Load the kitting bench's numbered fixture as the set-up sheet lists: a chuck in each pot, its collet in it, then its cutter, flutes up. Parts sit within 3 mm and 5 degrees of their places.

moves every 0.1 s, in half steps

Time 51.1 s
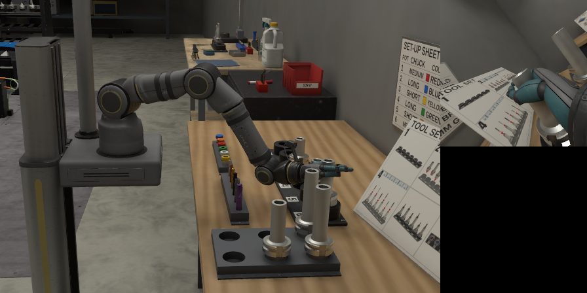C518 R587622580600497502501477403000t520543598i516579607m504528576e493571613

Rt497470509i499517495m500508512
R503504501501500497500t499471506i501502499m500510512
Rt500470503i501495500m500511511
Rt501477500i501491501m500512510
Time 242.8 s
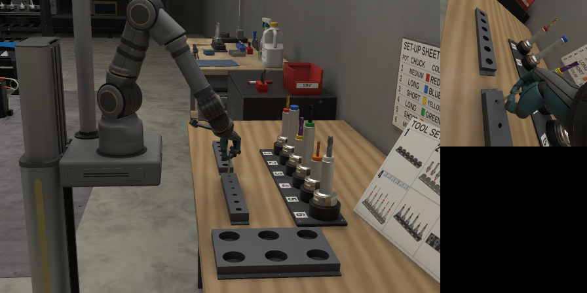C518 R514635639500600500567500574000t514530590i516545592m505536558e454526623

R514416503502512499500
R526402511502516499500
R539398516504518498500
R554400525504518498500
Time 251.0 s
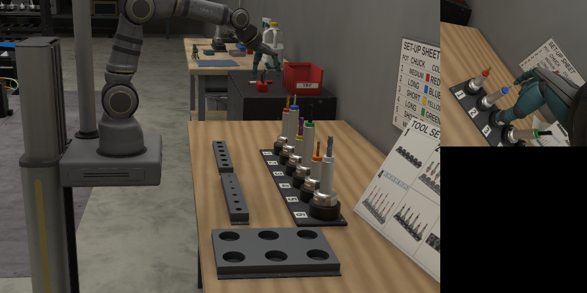C518 R543578682505600506595493531048t513498604i513580604m505536562e446524637

hold
hold
hold
hold
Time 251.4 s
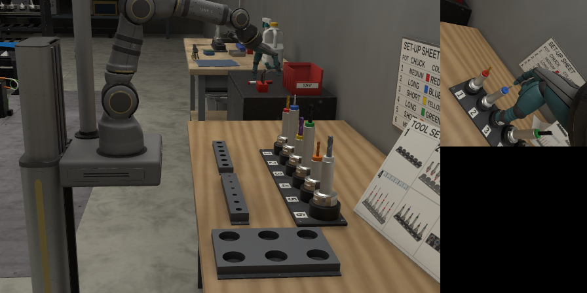C518 R543578682505600506595493531048t513498604i513580604m505536562e446524637

done
